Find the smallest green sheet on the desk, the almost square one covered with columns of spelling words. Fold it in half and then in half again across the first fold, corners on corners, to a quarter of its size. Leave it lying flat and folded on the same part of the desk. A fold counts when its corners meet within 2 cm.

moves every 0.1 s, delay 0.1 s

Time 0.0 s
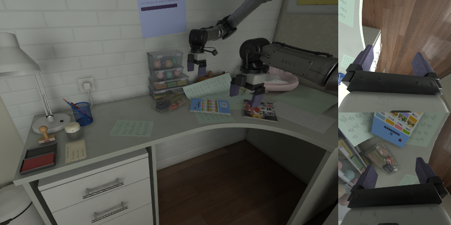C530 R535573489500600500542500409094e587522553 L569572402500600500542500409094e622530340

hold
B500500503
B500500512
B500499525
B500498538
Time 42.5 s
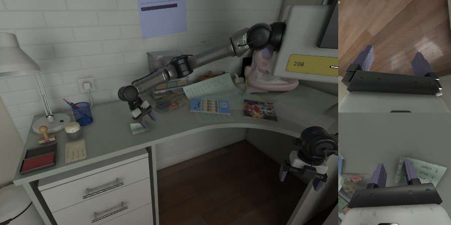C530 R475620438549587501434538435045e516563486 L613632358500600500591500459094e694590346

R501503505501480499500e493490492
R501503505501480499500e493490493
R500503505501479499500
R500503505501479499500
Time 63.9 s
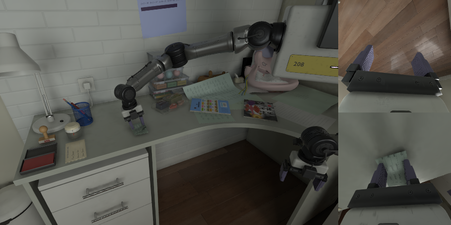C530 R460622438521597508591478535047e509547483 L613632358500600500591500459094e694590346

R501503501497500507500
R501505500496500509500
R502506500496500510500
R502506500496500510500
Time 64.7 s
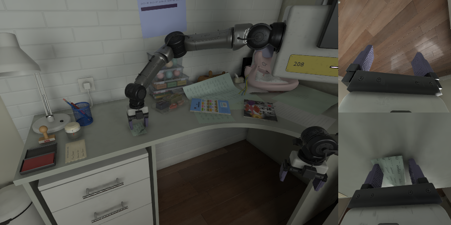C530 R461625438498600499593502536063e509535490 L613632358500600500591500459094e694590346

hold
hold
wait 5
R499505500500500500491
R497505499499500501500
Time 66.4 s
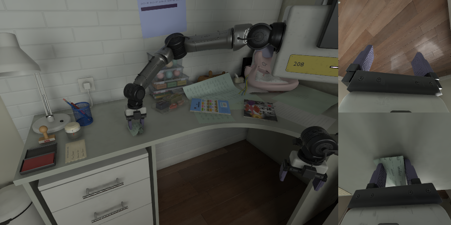C530 R457624437495600498593506535046e509538489 L613632358500600500591500459094e694590346

R502506500500500500491
hold
hold
R505504501501500497528
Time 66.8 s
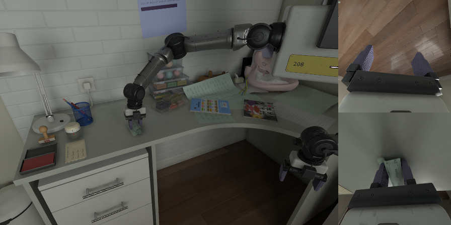C530 R457624437493600497593507536034e509538489 L613632358500600500591500459094e694590346

R507502502501500496500
R509501503501500496500
R508501503501500496500
R506500503501500497500
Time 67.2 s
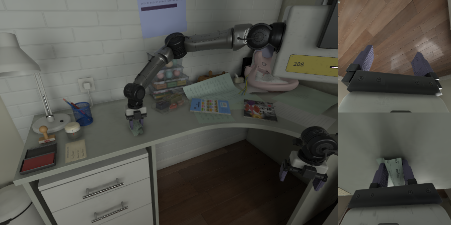C530 R458624437496600498593504536041e509537490 L613632358500600500591500459094e694590346

R503499501501500497500
R501497500
R500496499
R500494500
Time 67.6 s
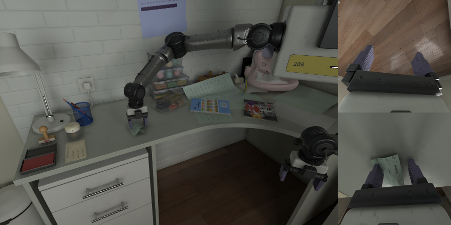C530 R460623438500600500593500536062e509536490 L613632358500600500591500459094e694590346

R499493500
R499491500
R499491500
R500494500
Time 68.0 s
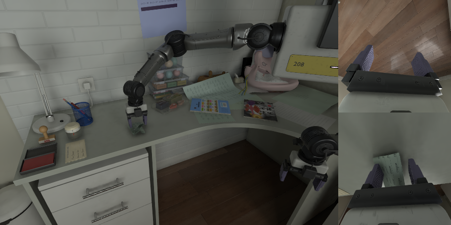C530 R460621438500600500593500536062e508534490 L613632358500600500591500459094e694590346

hold
hold
hold
R499499500503499493497
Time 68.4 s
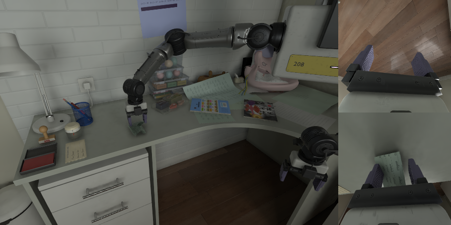C530 R460619438500600500593500536062e508533490 L613632358500600500591500459094e694590346

R497498499506497486500
R497499498507496482500
R498499498508496483500
R498500498508496484497
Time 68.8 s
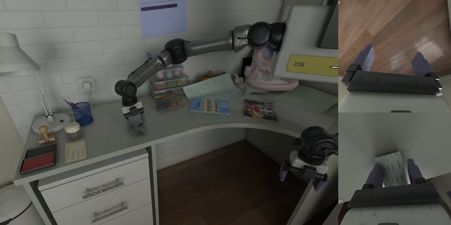C530 R459618438519598507590479538059e508543485 L613632358500600500591500459094e694590346

R497500498508496485500
R497502498506496488497
R498502498504497492500
R499503499503498495497
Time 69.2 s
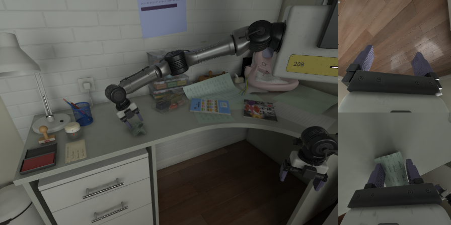C530 R458619437537591517582459541053e508554470 L613632358500600500591500459094e694590346

R499503499502499497500
R499503499501499499497
R499503499
R499503500501500500497
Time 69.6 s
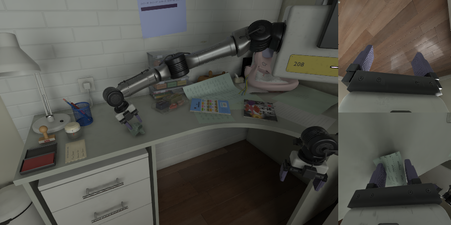C530 R458620436541589520579455541047e508556463 L613632358500600500591500459094e694590346

R499502500
R499502499500500500497
R499502499
R499501500500500500497
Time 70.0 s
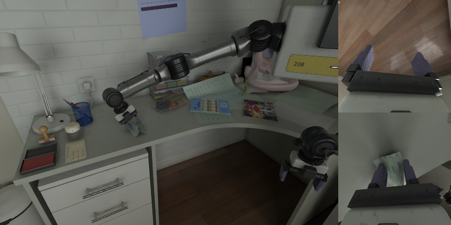C530 R457620436541589520579454541041e508556461 L613632358500600500591500459094e694590346

R500501500
R500501500500500500497
hold
hold
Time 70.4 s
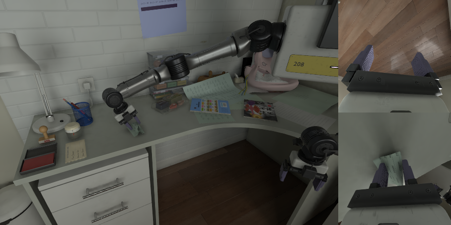C530 R457620436541589520579454541037e508556461 L613632358500600500591500459094e694590346

hold
hold
R503499501501500499518
R504497502502500497500
R504496502502500496500
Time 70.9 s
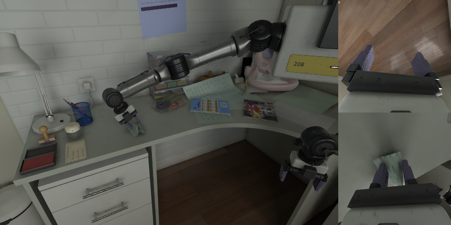C530 R457620436542588521579453540036e508556461 L613632358500600500591500459094e694590346

R503496501502500496500
R501497501501500497500
hold
R500500500
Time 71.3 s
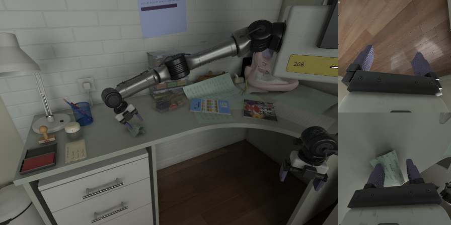C530 R458619437546586523576449539054e508556459 L613632358500600500591500459094e694590346

hold
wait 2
R497502499501500500482
R495504498501500499500
R496503496
